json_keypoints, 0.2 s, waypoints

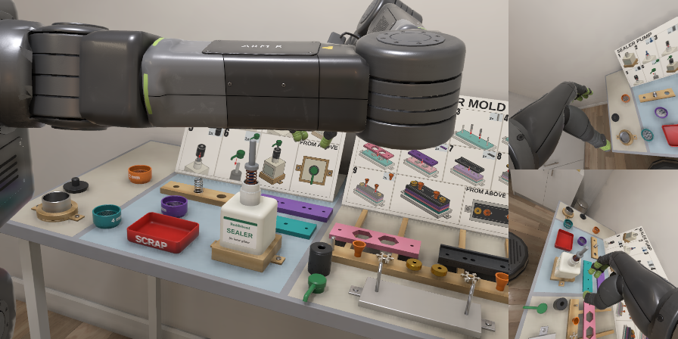R 316 -510 255, 0 0 -100, 70 72 0, 36, tips 15 23 124, 24 74 125, 6 74 125, -10 40 66, -21 39 59. L 497 -81 472, 0 0 -100, -100 0 0, 96, tips 15 12 123, 21 -106 124, 4 -106 125, -13 -107 122, -28 -104 102. Camera -523 -413 516, 93 0 -36, 2 -100 5
{"right": {"points": [315.8, -509.6, 374.7, 296.6, -529.9, 254.6, 335.8, -489.4, 254.7], "thumb": [15.3, 22.6, 124.2], "index": [23.6, 73.8, 125.3], "middle": [6.3, 73.9, 124.9], "ring": [-9.7, 40.3, 65.9], "little": [-21.3, 39.2, 59.2]}, "left": {"points": [497.3, -81.1, 591.7, 438.8, -80.6, 471.9, 554.8, -80.6, 471.5], "thumb": [15.0, 12.0, 123.1], "index": [21.1, -105.6, 124.2], "middle": [4.0, -106.2, 125.3], "ring": [-12.6, -106.9, 121.5], "little": [-28.1, -104.4, 102.2]}}

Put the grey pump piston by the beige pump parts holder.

{"right": {"points": [343.5, -441.3, 385.5, 324.9, -456.6, 265.5, 362.6, -426.4, 265.5], "thumb": [15.5, 29.2, 123.4], "index": [23.3, 69.3, 124.7], "middle": [6.3, 70.2, 124.3], "ring": [-10.7, 40.3, 65.9], "little": [-20.4, 39.2, 58.8]}, "left": {"points": [497.9, -81.2, 591.3, 439.7, -81.2, 471.4, 555.7, -81.1, 471.2]}}
